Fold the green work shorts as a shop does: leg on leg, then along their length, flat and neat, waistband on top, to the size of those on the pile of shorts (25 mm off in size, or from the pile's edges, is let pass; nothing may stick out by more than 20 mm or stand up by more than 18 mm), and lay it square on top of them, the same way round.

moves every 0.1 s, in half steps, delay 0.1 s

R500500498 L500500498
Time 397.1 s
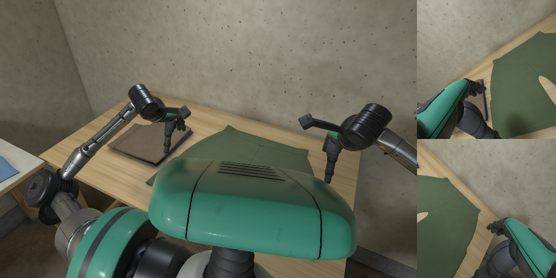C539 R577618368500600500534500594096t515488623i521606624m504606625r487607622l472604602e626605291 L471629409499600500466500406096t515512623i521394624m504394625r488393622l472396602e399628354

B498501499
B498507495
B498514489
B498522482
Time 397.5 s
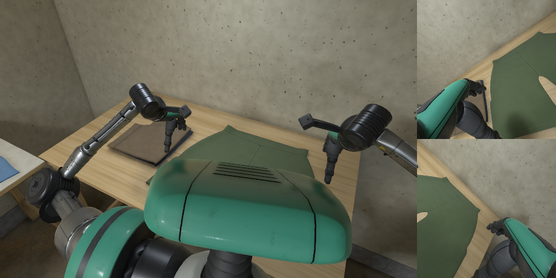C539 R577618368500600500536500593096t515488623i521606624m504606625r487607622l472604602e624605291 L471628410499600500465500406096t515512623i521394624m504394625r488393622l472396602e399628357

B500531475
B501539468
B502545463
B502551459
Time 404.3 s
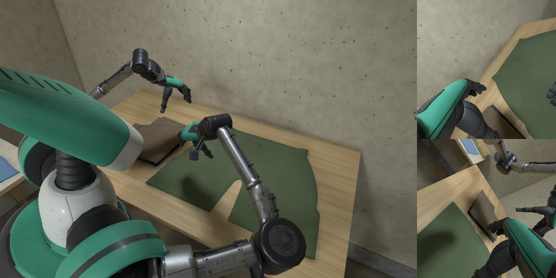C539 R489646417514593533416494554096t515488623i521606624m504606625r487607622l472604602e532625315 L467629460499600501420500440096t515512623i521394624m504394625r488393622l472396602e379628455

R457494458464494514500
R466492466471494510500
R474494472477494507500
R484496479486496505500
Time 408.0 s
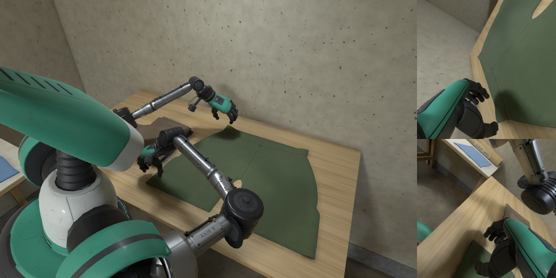C539 R447674418500600500413500549052t515514624i521580625m504581625r488581622l472583609e517634341 L516667491515592535408500540051t515486624i521420625m504419625r488419622l473417609e417642450

R494522500 L520546516506510497500
R494520500 L518538514504510499500
R496512501 L510522508
L504506502
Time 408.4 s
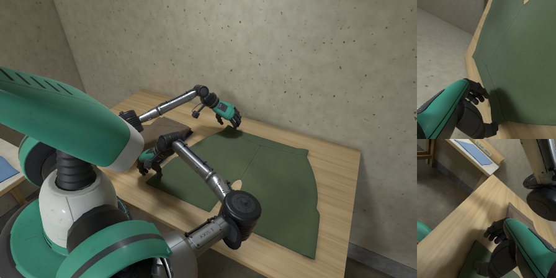C539 R445680418500600500413500549052t515514624i521580625m504581625r488581622l472583609e516636341 L521678495520591536412500548051t515486624i521420625m504419625r488419622l473417609e423643447

L500498500501500499500
L499498499
hold
hold
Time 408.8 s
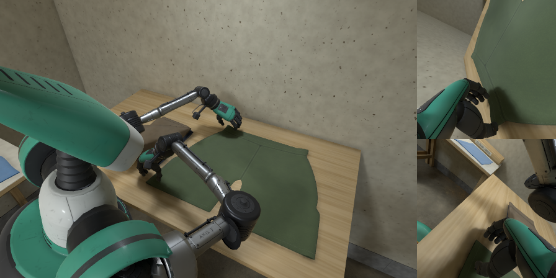C539 R445680418500600500413500549052t515514624i521580625m504581625r488581622l472583609e516637341 L522679495521591537413500549051t515486624i521420625m504419625r488419622l473417609e424643447

R501502501 L499502501499500499500
R503506503 L496504504497502497500
R504508504 L493508504499502496500
R503510506 L493510504499502496500
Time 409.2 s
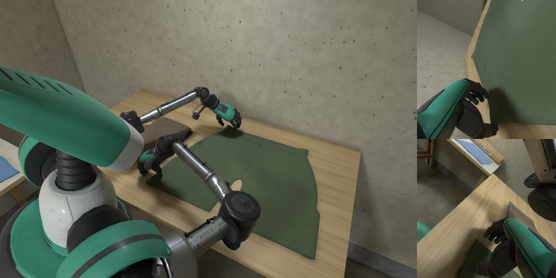C539 R445681418500600500413500549052t515514624i521580625m504581625r488581622l472583609e516637341 L522679495521591536413501549051t515486624i521420625m504419625r488419622l473417609e423644447

R501512504 L494514503496502496500
R500512503 L496514504496502496500
R500512500 L499516501499502496500
R500512500 L500516500
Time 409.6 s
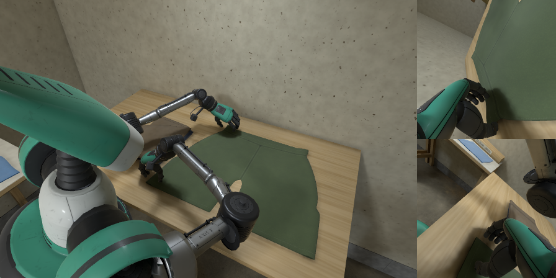C539 R446683420500600500413500549052t515514624i521580625m504581625r488581622l472583609e515638342 L521682496525591534414505551051t515486624i521420625m504419625r488419622l473417609e422645447

R500510500 L499514499
R500508500 L499512499
hold
L500502500
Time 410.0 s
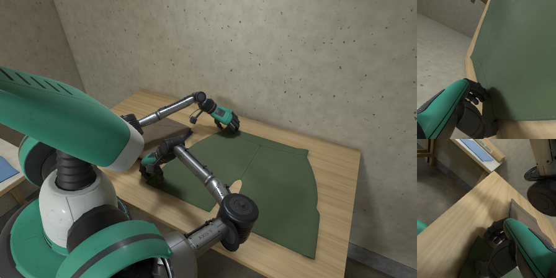C539 R446686420500600500413500549052t515514624i521580625m504581625r488581622l472583609e515639341 L521685496526590534414506551051t515486624i521420625m504419625r488419622l473417609e422647446

hold
hold
R500502500 L500502500
R500504500 L500504500
R499504499 L500504500
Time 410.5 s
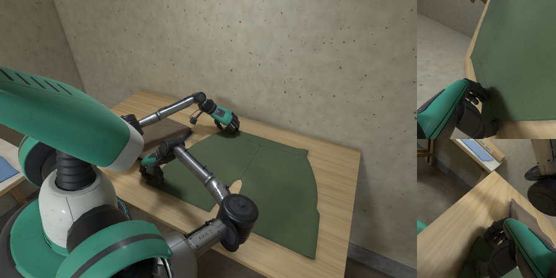C539 R446686420500600500413500549052t515514624i521580625m504581625r488581622l472583609e515639341 L521686496527590534414506551051t515486624i521420625m504419625r488419622l473417609e422647446

R499504499 L500506500
hold
hold
R504504499497500497500t501503501i500497500m500497500r500497500l500497500 L501508499497502497500t500497500i501503500m500503500r500503500l500503500
R509506498496500493500t501505500i500495500m500495500r500495500l500495500e500486506 L506508497495504494500t500495500i500505500m500505500r500505500l500505500
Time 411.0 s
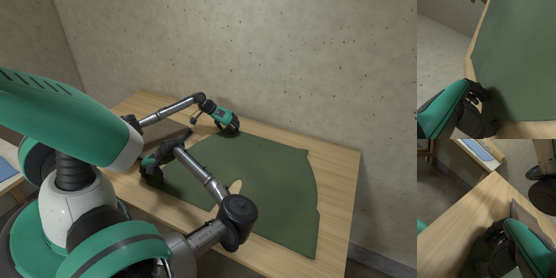C539 R446687419500600500413500549052t514513624i521580625m504581625r488581622l472583609e515640341 L521686496527590534414506551051t515486624i521420625m504419625r488419622l473417609e422647446

R507506496i500495500m500495500r500495500l500495500 L507508496496504496500i500505500m500505500r500505500l500505500
R509506495t500504500i500495500m500495500r500495500l500495500 L507508496i500505500m500505500r500505500l500505500
R510508496t500504500m500495500r500495500l500495500 L507508496t502495500i500505500m500505500r500505500l500505500
R510506496m500495500r500495500l500495500 L509508495499500501500i500505500m500505500r500505500l500505500
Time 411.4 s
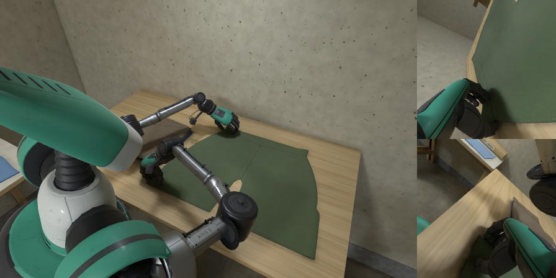C539 R446686419503600499413503549044t515518624i521578625m504576625r488575622l472577609e515638342 L521686496530590532415510553045t512485624i521425625m504425625r488425622l472423609e423647446

R510506496t500504500i500495500m500495500r500495500l500495500 L507508496500498503500i500505500m500505500r500505500l500505500
R510506496t500504500i500495500m500495500r500495500l500495500 L507508496t503495500i501505500m500505500r500505500l500505500
R510506496i500494500m500495500r500495500l500495500 L506508497t503495500i501504500m500505500r500505500l500505500
R510508496t500504500m500495500r500495500l500495500 L506508497501500501500t502495500i501504500m500505500r500505500l500505500
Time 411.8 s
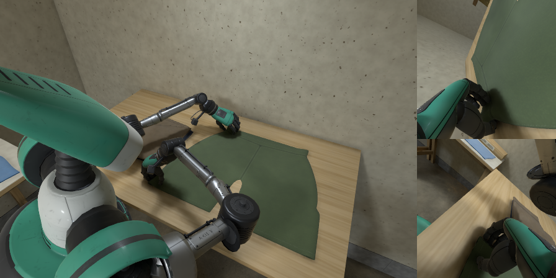C539 R448686418503600499413503549036t515522624i521577626m504570625r488570622l472571609e516638341 L523686495529590532415509552036t513482624i520430625m504431625r488430622l472429609e424647445

R509508498t500504500i500494500m500495500r500495500l500495500 L506508497t501495500i500504500m500505500r500505500l500505500
R510508496500500500500t500504500i500493500m500495500r500495500l500495500 L506508497500500503500t501495500i500504500m500505500r500505500l500505500
R510508496t500504500m500495500r500495500l500495500 L506508497t501495500i500504500m500505500r500505500l500505500
R510508496t500504500i500492499m500495500r500495500l500495500 L506508497501500504500t501495500i500504500m500505500r500505500l500505500
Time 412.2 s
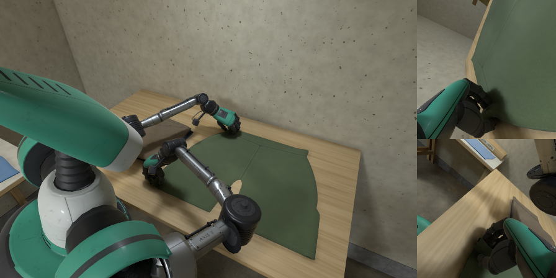C539 R449686418502600499413502549026t515527624i521574626m504563625r488563622l472564609e517638340 L524686494529590533415508552025t514477624i521436625m504438625r488437622l472436609e425647445

R509508498t500504500i500492499m500495500r500494500l500495500 L506508497t500495500m500505499r500505500l500505500
R509508498t500504500i500492499m500494500r500494500l500495500 L504508499t500495500i501503501m500506500r500505500l500505500
R506506497t500504500i500494500m500494500r500494500l501495500 L503508500500498503500t500494500i501503501m500505500r500505500l500505500
R504506499t500504500i500495500m500494499r500494500l501495500 Lt500494500i500503501m500505500r500505500l500505500
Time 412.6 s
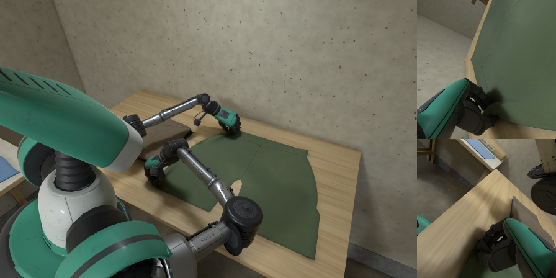C539 R450687417502600499413502549014t515532624i521565625m504558626r488556622l472557609e518638339 L525686493528590533415507552014t515472624i521441625m504444625r488444622l472443609e426646445

Rt500504500i500495500m500493499r500494499l500495500 Lt500494500i500505500m500506500r500505500l500505500
Rt500505500i500494500m500493499r500495499l500495500 Lt499494500i500506500m500506500r500506500l501505500
Rt500506500i500494500m500493499l500496500 Lt499493499i500507499
Rt501505500i500494500m500494499r500498500 Lt500492499i500501499
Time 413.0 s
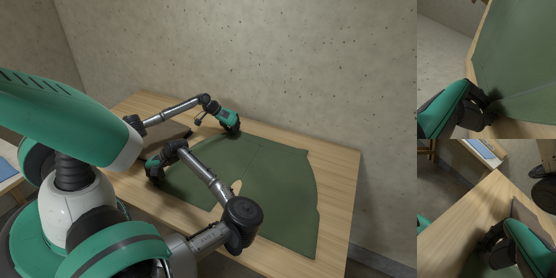C539 R450686417503600499413503549007t514534625i521560626m504553626r487549621l472551609e518638339 L526685493527590533414507551006t515468625i521445626m504449627r488450622l472449609e426646445

Rt501502499i500493499 Lt500491498i500506498m500505498l500501500
Ri500492499 Lt502479493i499512496m501508496
Ri500492499 Lt503469487i499519493m501511494
Ri500494499 Lt504466484i499520491m501512493
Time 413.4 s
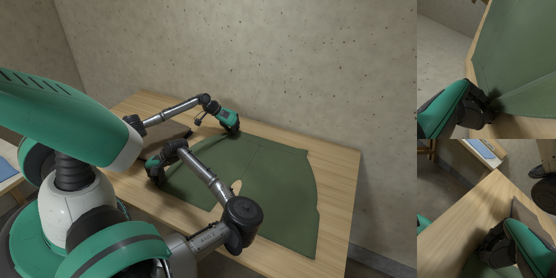C539 R450686417503600499413503549003t514534625i521554626m503550627r487547621l472549609e518638339 L526685493527590533414507551003t515466625i521445626m504450627r488453622l473451609e426646445

Rt502514496i499494497m501495497
Rt503526491i498489495m501492496
Rt505535484i498484492m501489494 Li499520491
Lt504469485
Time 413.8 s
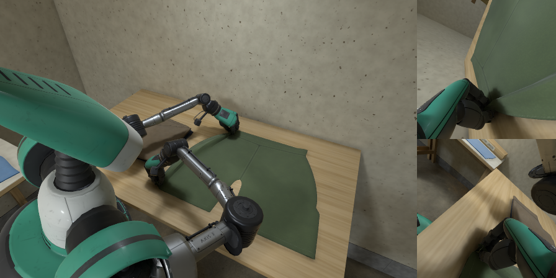C539 R450686417503600499413503549001t514535625i521551625m504550626r488547621l472549609e518638339 L525686493527590533414507551000t515462624i519447626m504453625r488453622l472451609e426646445

hold
Rt506533485
hold
R506498500499500501500i500482492 L499508501
R509486498 L500504500
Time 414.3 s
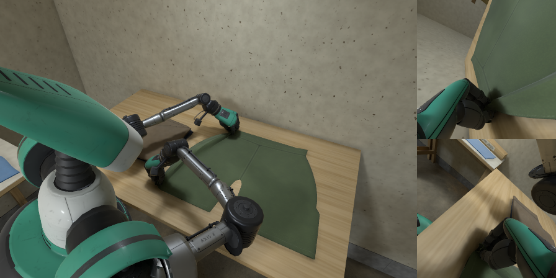C539 R450686417503600499413503549000t513536624i519551625m502549626r487547621l472549609e518638339 L526685493527590534414507551000t516462624i521447626m504453626r488453622l472451609e426646445

R510474496500500503500t506533485 L503498500
R510466493 L506492497501500501500
R515460492501500501500 L506486495
R516458491 L506482495
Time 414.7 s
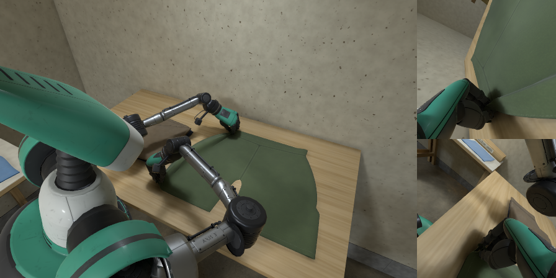C539 R452682416501600499412502548000t514536624i522551626m502550626r487547621l472549609e519637337 L526685493526591533414506551000t516462624i521447626m504453626r488453622l472451609e427646445

R517456489500500503500e515478487 L506482497501500501500
R517454489 L507480496
R520450490 L509478495501498501500
R523450487 L507480493
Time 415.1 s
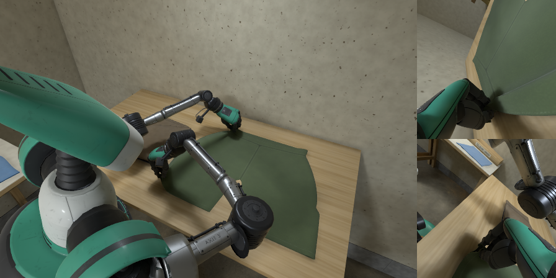C539 R456672414500600500413500549000t514536624i522551626m502550626r487547621l472549609e522633334 L527681492526590534414505551000t516462624i521447626m504453626r488453622l472451609e427644445

R526450487 L507478493501498501500
R528450486 L509478495e506482503
R529450484 L509478495501500501500e508480503
R529452484 L507478496501498504500e508486500
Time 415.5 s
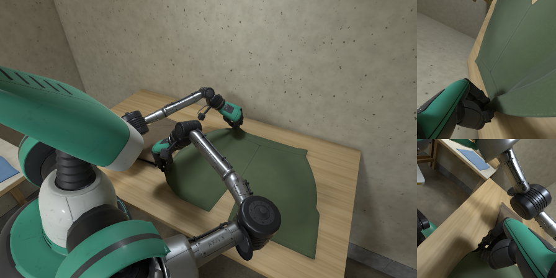C539 R461662411500600500413500549000t514536624i522551626m502550626r487547621l472549609e525629331 L529677491524590535414504550000t516462624i521447626m504453626r488453622l472451609e428642445

R530456483 L509478492e510490499
R533458483 L510480493501500501500
R533458483 L510478493501500501500
R532462482 L509482492
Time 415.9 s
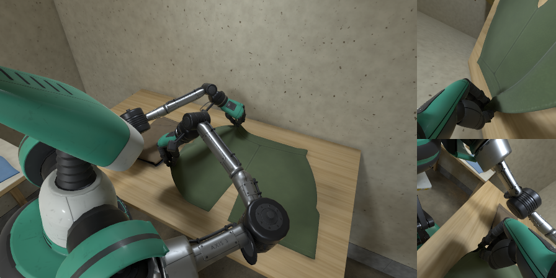C539 R467653408500600500413500548000t514536624i522551626m502550626r487547621l472549609e528625327 L531673490522591536413502549000t516462624i521447626m504453626r488453622l472451609e430639445

R532464482 L510482493
R533468483 L509484495
R532470484 L509486495501498501500
R528474486e508484482 L509488495
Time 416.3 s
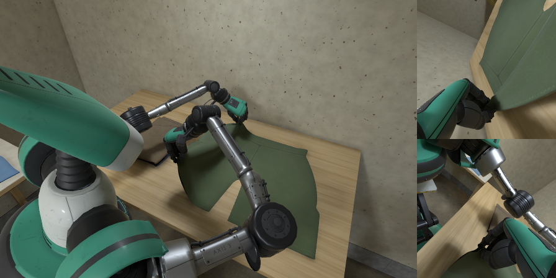C539 R475644404500600500412500548000t514536624i522551626m502550626r487547621l472549609e530622323 L533669489522591536413501549000t516462624i521447626m504453626r488453622l472451609e432637445

R525476486 L509488495
R523480487 L506488495
R516486491 L504492496
hold
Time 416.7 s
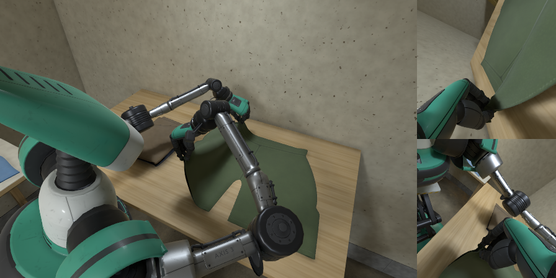C539 R481639401500600500413500548000t514536624i522551626m502550626r487547621l472549609e531620319 L535666487521591537413500549000t516462624i521447626m504453626r488453622l472451609e434635444

hold
hold
hold
hold
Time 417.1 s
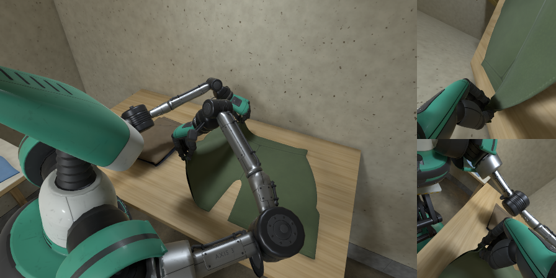C539 R481639400500600500412500548000t514536624i522551626m502550626r487547621l472549609e531620319 L535666487521591537413500549000t516462624i521447626m504453626r488453622l472451609e435635444

hold
hold
hold
hold
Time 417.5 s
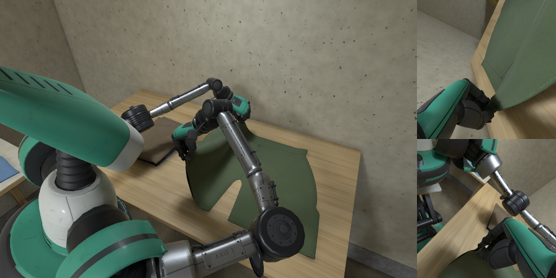C539 R481639400500600500412500548000t514536624i522551626m502550626r487547621l472549609e531620319 L535666487521591537413500549000t516462624i521447626m504453626r488453622l472451609e435635444

hold
hold
hold
B501499500
B504492500
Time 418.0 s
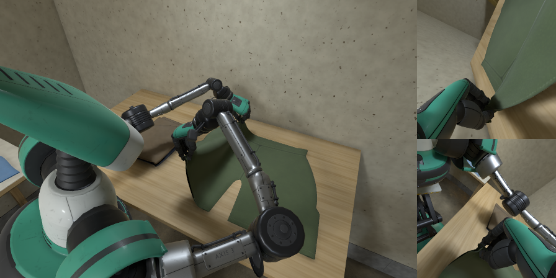C539 R481639400500600500412500548000t514536624i522551626m502550626r487547621l472549609e531620319 L535666487521591537413500549000t516462624i521447626m504453626r488453622l472451609e435635444

B509480500
L504500496501500501500 B514468500
R512500492 B519457499
B523449499
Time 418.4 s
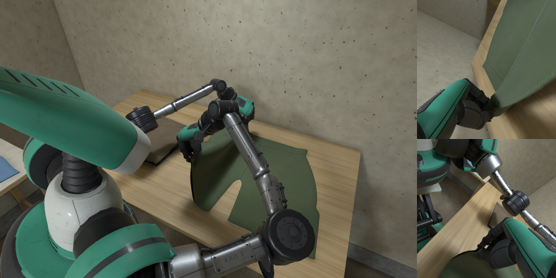C539 R488639397500600499412501548000t514536624i522551626m502550626r487547622l472549609e539620315 L541666484521591537413501549000t516462624i521447626m504453625r488453622l472451609e442635440

B526444499
B526443499
B526445500
B524449500
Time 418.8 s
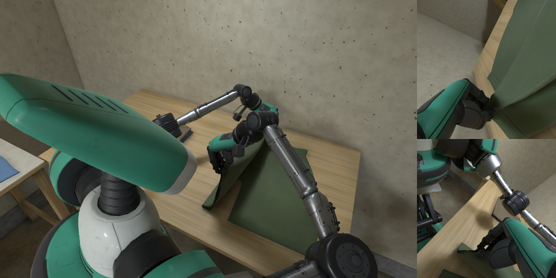C539 R511639384500600500413500549000t514536624i522551626m502550626r487547621l472549609e561620302 L565666471521591537413500549000t516462624i521447626m504453625r488453622l472451609e464635428

B520456499
B515465499
B510477500
hold
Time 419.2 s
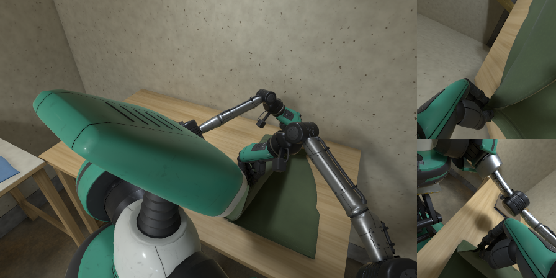C539 R530639374499600500413499549000t514536624i522551626m502550626r487547621l472549609e579620292 L584666460520591537413499549000t516462624i521447626m504453625r488453622l472451609e482635418

hold
hold
hold
hold
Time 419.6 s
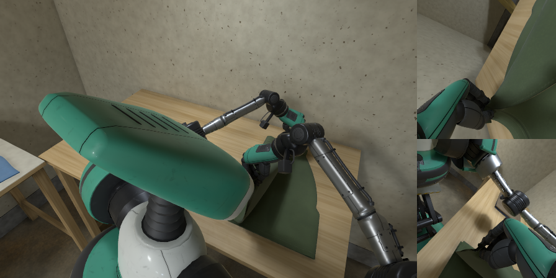C539 R531639373500600500413500549000t514536624i522551626m502550626r487547621l472549609e581620291 L585666460521591537413500549000t516462624i521447626m504453625r488453622l472451609e484635417

hold
hold
hold
hold
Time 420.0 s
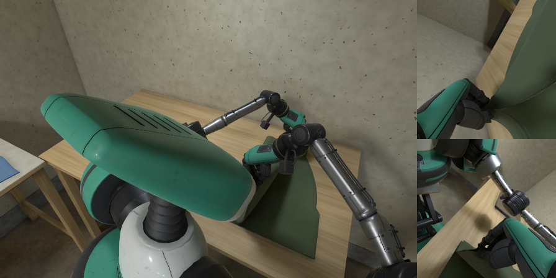C539 R532639372500600500413500549000t514536624i522551626m502550626r487547621l472549609e581620291 L586666459521591537413500549000t516462624i521447626m504453625r488453622l472451609e485635417

hold
hold
hold
hold
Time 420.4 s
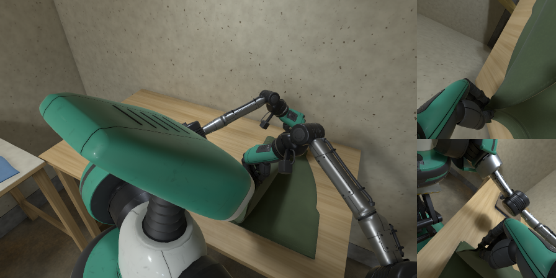C539 R531639373500600500413500549000t514536624i522551626m502550626r487547621l472549609e581620291 L585666459521591537413500549000t516462624i521447626m504453626r488453622l472451609e484635417

R509506495501500501500 L501502499
R519512488 L504504496
R528516483503500503500 L506508495501500501500
R529518481501500504500 L506508495
R529522481501500504500 L506510497503498500500
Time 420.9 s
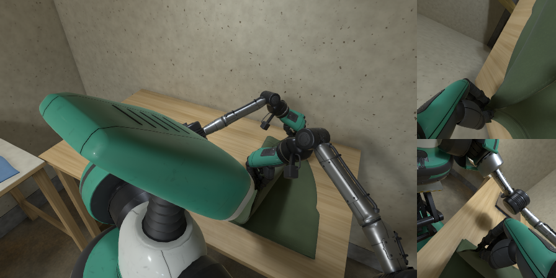C539 R534641371499600500413499549000t514536624i522551626m502550626r487547621l472549609e582622287 L586667459521591537413500549000t516462624i521447626m504453625r488453622l472451609e485635416

R531526480 L506510497503498500500
R533528480503500503500 L507512496
R535530479501500504500 L507512496501500501500
R536532477501500504500 L507514496501498501500
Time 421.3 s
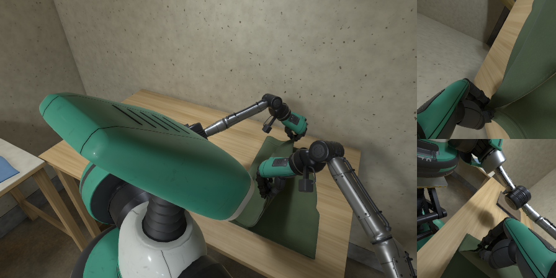C539 R541647367496600502413495549000t514536624i522551626m502550627r487547621l472549609e583627280 L587670458520590538412499548000t516462624i521447626m504453625r488453622l472451609e486636415

R538534479501500504500 L507512496503498500500
R538538479504500504500 L506514495503498500500
R536540477504500504500e499516460 L506514495504500502500
R536542477501500504500e499514463 L507514496503500503500
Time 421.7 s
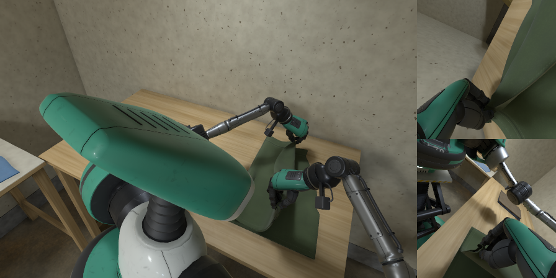C539 R549654362493600504413492549000t514536624i522551626m502550627r487547621l472549609e583632273 L589673458518590540412497547000t516462624i521447626m504453625r488453622l472451609e487637414

R535542479501500504500e497516467 L506514497503498503500
R532544481503500506500 L506516497
R530542483 L506514497501498501500
R526544484501500504500 L506514497501498501500
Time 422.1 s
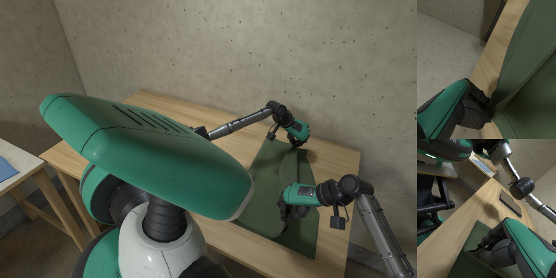C539 R557663358489599506413487548000t514536624i522551626m502550627r487547621l472549609e583635265 L590676457516589542411495546000t516462624i521447626m504453625r488453622l472451609e489637413

R522544485503500506500 L506512497
R520542487504500504500t505533485 L506514497503500503500
R520540487503500503500 L504512499
R516538488503500503500 L503510497503498500500
